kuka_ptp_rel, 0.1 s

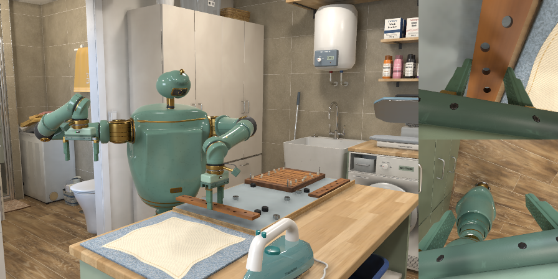R joints 101 102 -60 133 -127 147 -173, 267 -420 212, 0 0 -100, -50 -87 0, 110. L joints 107 6 -108 64 132 -93 112, 572 25 57, 0 -1 -100, 47 -88 1, 50. Torso joints 289. Base. Camera 1829 -498 497, -92 37 -14, 37 93 0

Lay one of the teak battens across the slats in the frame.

L: PTP_REL {A1 0.39, A2 1.31, A3 0.07, A4 1.91, A5 -0.21, A6 0.07, A7 -0.21}
L: GRIP(39.5)
